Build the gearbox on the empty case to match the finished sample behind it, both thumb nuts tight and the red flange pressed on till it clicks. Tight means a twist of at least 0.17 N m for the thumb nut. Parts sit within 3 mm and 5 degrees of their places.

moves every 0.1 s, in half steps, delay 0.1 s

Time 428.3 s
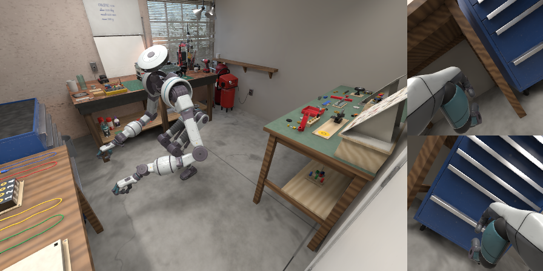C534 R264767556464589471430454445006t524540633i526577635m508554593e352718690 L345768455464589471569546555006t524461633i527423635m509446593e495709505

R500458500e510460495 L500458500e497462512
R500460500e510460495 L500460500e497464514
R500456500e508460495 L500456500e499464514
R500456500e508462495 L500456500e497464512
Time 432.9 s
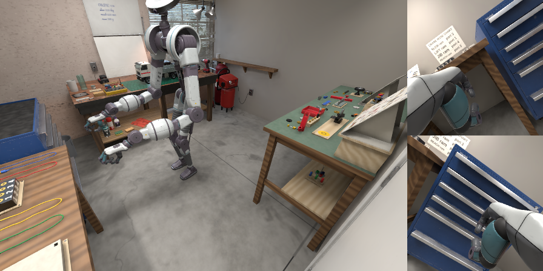C534 R265694557465589471430455444006t524540633i526577635m508554593e377649674 L346694456465589472570545556006t524461633i527423635m509446593e484646539

hold
R504470502 L504470500500498500500
R508438504 L510436503502494502500
R511404509 L514404505502490504500
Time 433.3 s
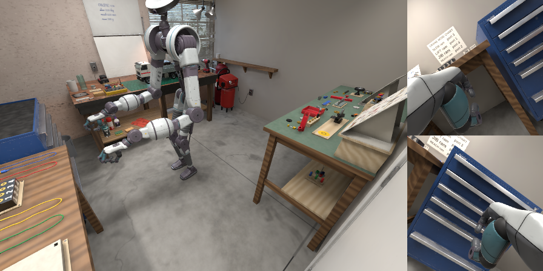C534 R265687557465589471430454445006t524540633i526577635m508554593e377648675 L347687456465589471568545557006t524461633i527423635m509446593e485646540

R517396511 L518396507504490504500
R517386513 L518386507504490504500
R515384511 L518382505504488504500
R515386511 L520384507504488502500e502500500
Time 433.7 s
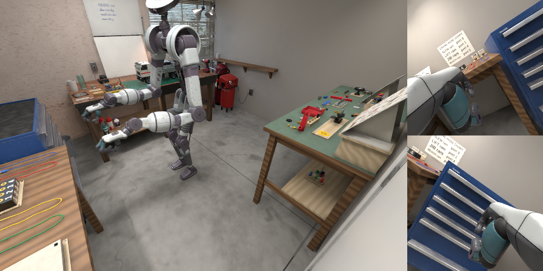C534 R269665560465589471430454445006t524540633i526577635m508554593e375647680 L350666458464589471562546563006t524461633i527423635m509446593e488646542

R515386513 L520384507504488502500e498498492
R515384513500500502500 L520382507504490504500e491498489
R515382513 L518384507504488504500e483500491
R515384511 L518384505504488504500e475498486
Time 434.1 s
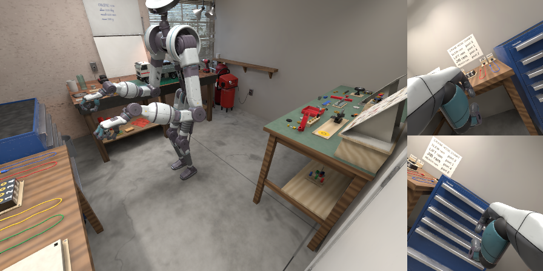C534 R272645563464589471431453445006t524540633i526577635m508554593e372646682 L354645459464589471557546568006t524461633i527423635m509446593e487646541

R515382511 L518382507504488502500e467498482
R515384511 L518382507506490502500
R515386513500502500500 L518384507506490502500
R515390511 L516390505504490504500
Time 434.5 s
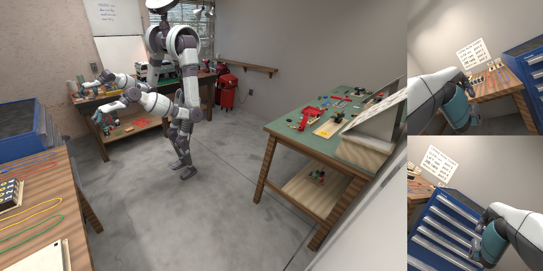C534 R275622565463588471431453445006t524540633i526577635m508554593e365644681 L358622461463588471550545574006t524461633i527423635m509446593e482646538

R513404509 L516402505502490502500
R509424509 L512422505502492502500
R508444506 L508442504502494500500
R504470502 L504470502502496500500
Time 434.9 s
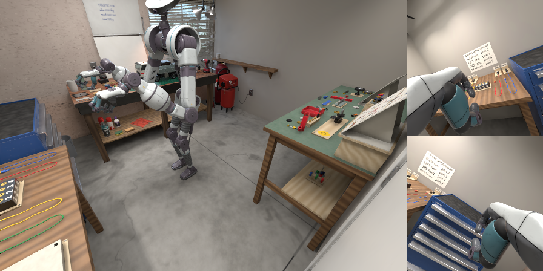C534 R278604567463588471431453445006t524540633i526577635m508554593e356641677 L361604462463588470544545578006t524461633i527423635m509446593e473645533

R500486500
hold
hold
hold
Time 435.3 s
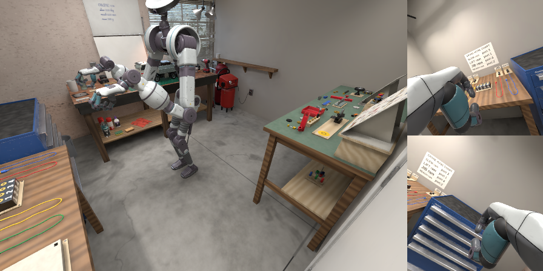C534 R278601567463588471431453445006t524540633i526577635m508554593e354640676 L362601462463588470543544579006t524461633i527423635m509446593e471644532

R500500500
B498501503
B493503510
B486507521
B479510534
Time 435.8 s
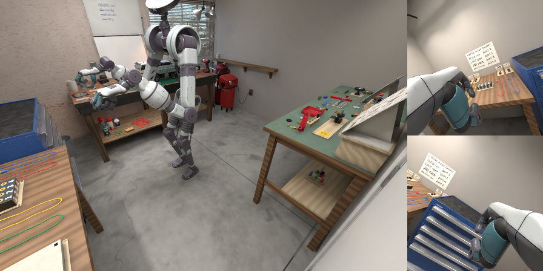C534 R280602565464589470431454444006t524540633i526577635m508554593e354640675 L365601461464588470542544579006t524461633i527423635m509446593e473644532

B472514545
B465516555
L504498500 B460518563
B455520571
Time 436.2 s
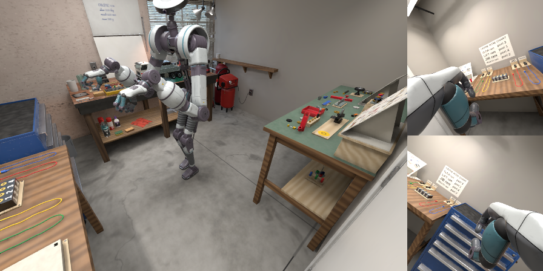C534 R303601547468589466440453435006t524540633i526577635m508554593e360640667 L401601455469588465531544584006t524461633i527423635m509446593e495644539

B451521577
B448522581
B447522583
B447523584
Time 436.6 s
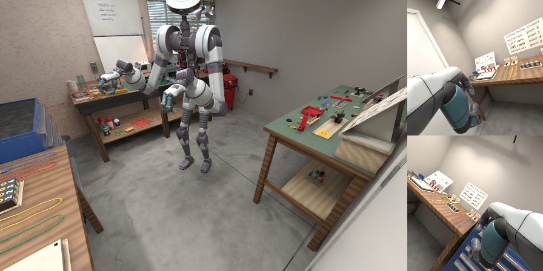C534 R344601524476589460455453424006t524540633i526577635m508554593e373640654 L460601457477588459512544589006t524461633i527423635m509446593e532644558

B448522583
B450521579
B453520574
B457519568
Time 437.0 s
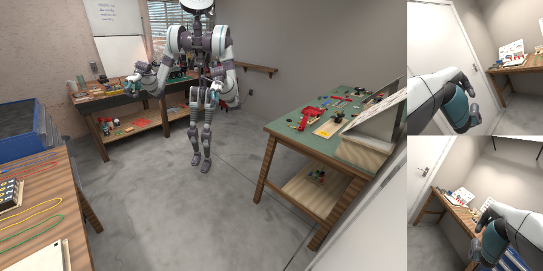C534 R392601511486588456474453415006t524540633i526577635m508554593e390640644 L520601472486588455491544589006t524461633i527423635m509446593e566644587

B462517561
B468515552
B474512541
B481509530
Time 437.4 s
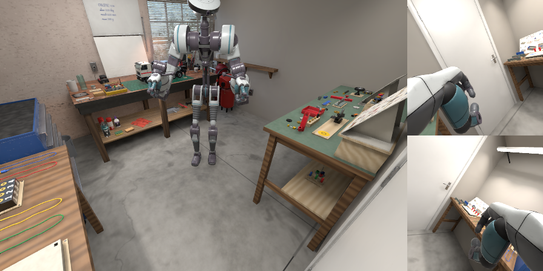C534 R427601509493588454489453412006t524540633i526577635m508554593e404640639 L560601492494588453476544586006t524461633i527423635m509446593e588644615

B489506518
hold
hold
hold
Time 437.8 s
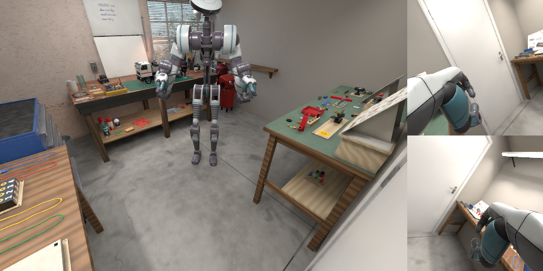C534 R436601509496588453493453412006t524540633i526577635m508554593e409640638 L570601498496588453472544585006t524461633i527423635m509446593e594644625

hold
hold
hold
hold
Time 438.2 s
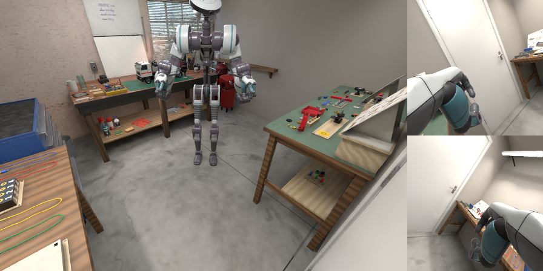C534 R436601508496588453492453412006t524540633i526577635m508554593e409640638 L570601497497588453472544585006t524461633i527423635m509446593e594644624

hold
hold
hold
B500502501
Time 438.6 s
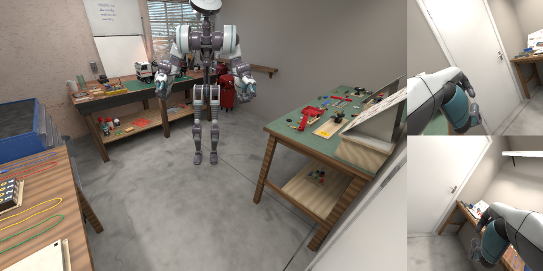C534 R436601508496588453492453412006t524540633i526577635m508554593e409640638 L570601497497588453472544585006t524461633i527423635m509446593e594644624

B500504502
B499506503
B499508504
B499510505
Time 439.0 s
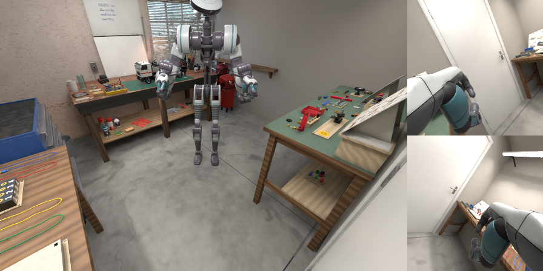C534 R439601508496588453493453412006t524540633i526577635m508554593e411640637 L573601498497588453472544585006t524461633i527423635m509446593e596644625

B499512507
B499514508
B498515508
B498517509
